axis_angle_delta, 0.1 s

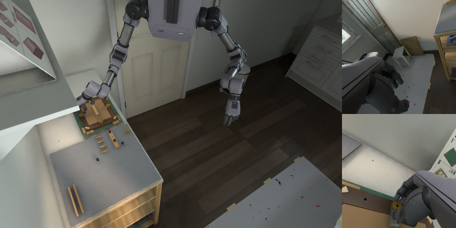R 414 -519 63, 2 -2 -100, 40 -91 2, 17, tips 15 32 124, 22 64 125, 5 65 125, -12 42 56, -28 39 51. L 401 402 202, 1 -1 -100, -100 1 -1, 34, tips 15 -23 124, 23 -71 125, 5 -71 125, -11 -40 66, -27 -38 60. Base. Camera 1288 117 1142, -68 -4 -73, -14 99 8

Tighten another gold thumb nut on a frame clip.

right position: 0.1 -0.1 0.0; rotation: -0.02 0.02 -1.00 28.0; gripper: 0.2; thumb: 0.1 0.9 -0.3; index: 0.0 -0.5 -0.1; middle: 0.0 -0.5 -0.2; ring: 0.0 0.1 -0.1; little: 0.0 0.0 0.0
left position: 0.0 0.0 0.0; rotation: -0.96 0.20 -0.21 0.1; gripper: 3.4; thumb: 0.0 0.0 0.0; index: 0.0 0.0 0.0; middle: 0.0 0.0 -0.1; ring: 0.0 0.0 0.0; little: 0.0 0.0 -0.1
base: 0.0 0.0 0.0
